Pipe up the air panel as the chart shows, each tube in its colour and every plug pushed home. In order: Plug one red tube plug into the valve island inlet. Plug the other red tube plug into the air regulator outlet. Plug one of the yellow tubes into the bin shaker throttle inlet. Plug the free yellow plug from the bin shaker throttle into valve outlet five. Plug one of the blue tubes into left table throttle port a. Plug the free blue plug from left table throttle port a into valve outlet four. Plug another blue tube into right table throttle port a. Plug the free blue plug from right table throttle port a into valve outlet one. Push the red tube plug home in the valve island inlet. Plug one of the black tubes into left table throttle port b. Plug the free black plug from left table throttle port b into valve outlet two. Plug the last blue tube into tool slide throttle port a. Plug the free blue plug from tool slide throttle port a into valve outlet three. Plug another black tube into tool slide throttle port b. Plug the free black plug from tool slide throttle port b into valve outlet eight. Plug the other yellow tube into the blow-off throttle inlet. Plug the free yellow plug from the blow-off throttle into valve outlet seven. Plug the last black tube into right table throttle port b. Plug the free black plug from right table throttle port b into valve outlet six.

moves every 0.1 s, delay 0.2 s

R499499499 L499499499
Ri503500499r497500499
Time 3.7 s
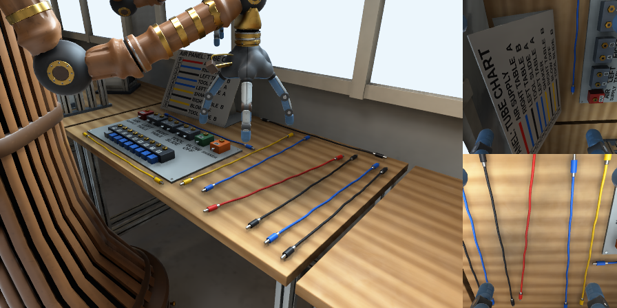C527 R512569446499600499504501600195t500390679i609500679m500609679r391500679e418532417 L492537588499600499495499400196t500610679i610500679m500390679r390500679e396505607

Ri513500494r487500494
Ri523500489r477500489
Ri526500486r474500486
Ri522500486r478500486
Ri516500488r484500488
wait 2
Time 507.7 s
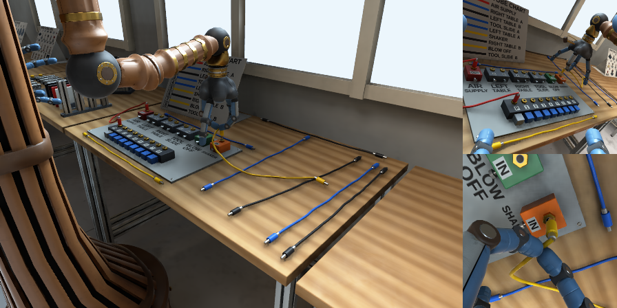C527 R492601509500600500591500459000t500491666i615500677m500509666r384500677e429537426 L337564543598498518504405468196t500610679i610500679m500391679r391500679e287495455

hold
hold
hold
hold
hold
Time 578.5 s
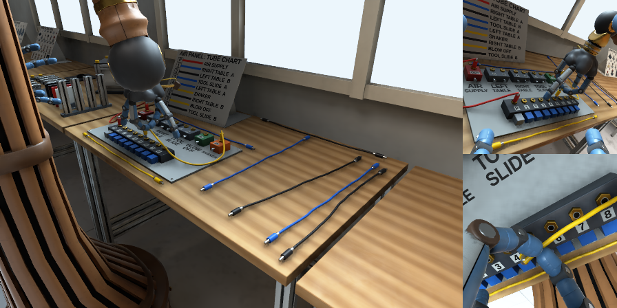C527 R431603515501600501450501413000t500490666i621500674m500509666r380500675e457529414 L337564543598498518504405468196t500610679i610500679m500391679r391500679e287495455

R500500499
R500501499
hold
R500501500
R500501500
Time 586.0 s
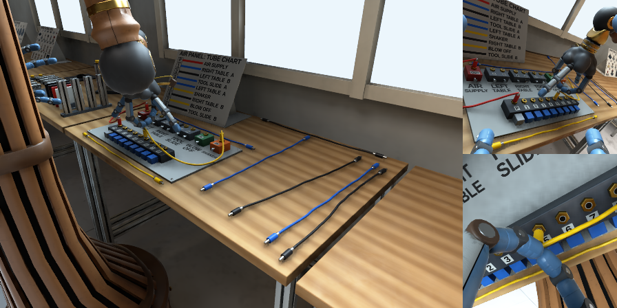C527 R427601518501600501450501413000t500492663i644500659m500508663r354500658e451532416 L337564543598498518504405468196t500610679i610500679m500391679r391500679e287495455

Ri492500506r508500506
Ri493500505r508500506
R500501501i492500505
R501503501i492500505r505500503
R501504500i493500504
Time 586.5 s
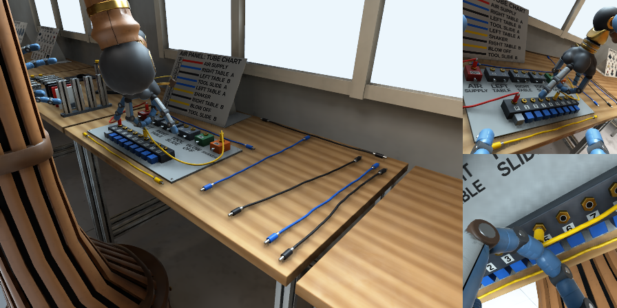C527 R427601518501600501450501413000t500492663i633500668m500507663r366500668e451532416 L337564543598498518504405468196t500610679i610500679m500391679r391500679e287495455

R500504500i494500504r502500501
R500504500i495500503r503500502
R500504500r504500502
R500505499
R500507499
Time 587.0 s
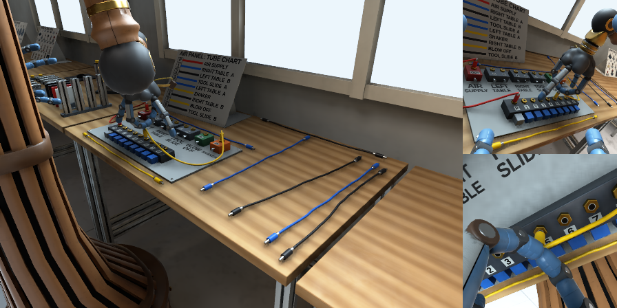C527 R427603519501600501450501413000t500492663i623500673m500507662r372500671e451532417 L337564543598498518504405468196t500610679i610500679m500391679r391500679e287495455

R501508499r503500501
R501508499r503500501
R500508499
R500508499
R500507500
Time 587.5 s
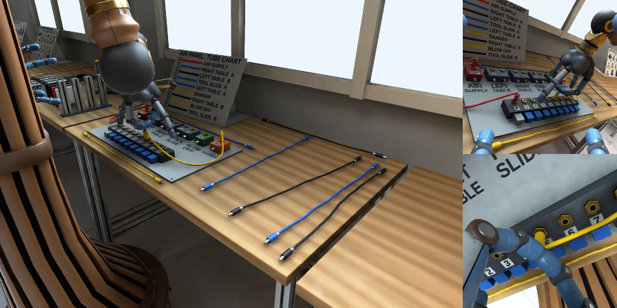C527 R427604518501600501450501413000t500492661i621500674m500506661r378500674e451532416 L337564543598498518504405468196t500610679i610500679m500391679r391500679e287495455

R500508499
hold
hold
R500508500
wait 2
R500504499t500502500i502500499m500497499r498500499
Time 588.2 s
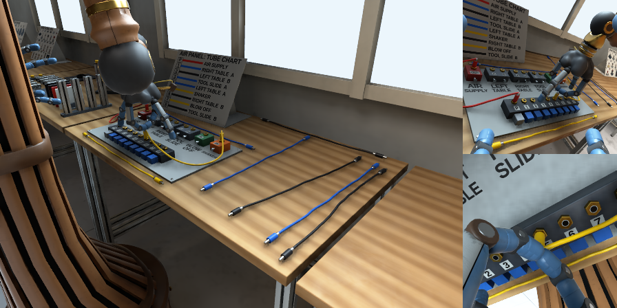C527 R427605518501600501450501413000t500492661i621500674m500506661r379500674e451532416 L337564543598498518504405468196t500610679i610500679m500391679r391500679e287495455

R500499499t500495501i511500493m500505501r489500494
R500494499t500488502i516500490m500513502r484500490
R501488500t500488500i516500489m500516501r480500486
R508483501499503500500t500490501i514500490m500513501r484500488
R517481502499507500500i510500492r491500493
R530483503500508500500i507500494r495500496
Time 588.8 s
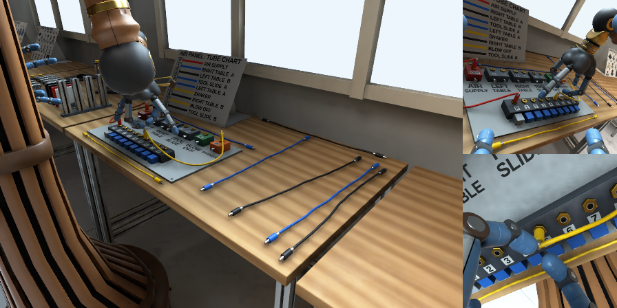C527 R428601518501600501450501413018t500481662i637500665m500518662r362500663e451532416 L337564543598498518504405468196t500610679i610500679m500391679r391500679e287495455

R541485503500508500500i504500497
R546491501500509500500
R545496501500509500500
R547499501500509499500
R549499502500509499500
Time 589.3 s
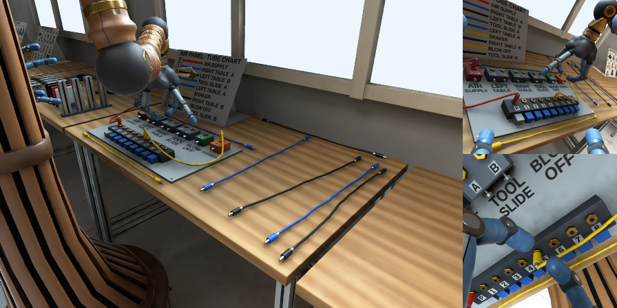C527 R447594519500600501437501422026t500478663i647500657m500523662r354500658e449532415 L337564543598498518504405468196t500610679i610500679m500391679r391500679e287495455

R550500502500509499500
R551502502500508499500
R552502501500508499500
R553502500500509499500
R551501500500509499500
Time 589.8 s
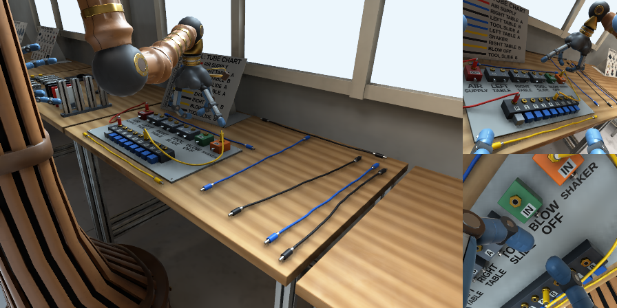C527 R474594520500600500425500434026t500478663i646500657m500523662r354500658e446533419 L337564543598498518504405468196t500610679i610500679m500391679r391500679e287495455

R547501501500508499500e489504526
R541502501500507498500
R536503500500505498500
R524504500500503498500e480504529
R512503500e485502519
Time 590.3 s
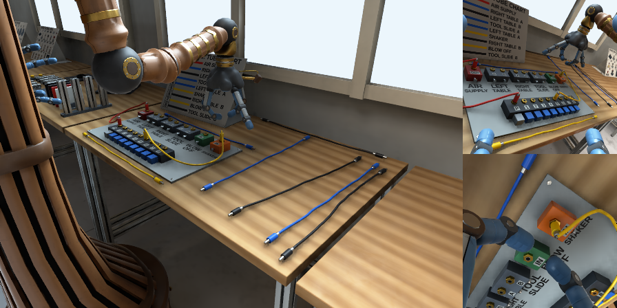C527 R500595519499600500416499445026t500478663i646500657m500523662r354500658e440536434 L337564543598498519504405468196t500610679i610500679m500391679r391500679e287495455

R508502500
R507502500
R506503500e491500513
R506503500
R508503499500501499500
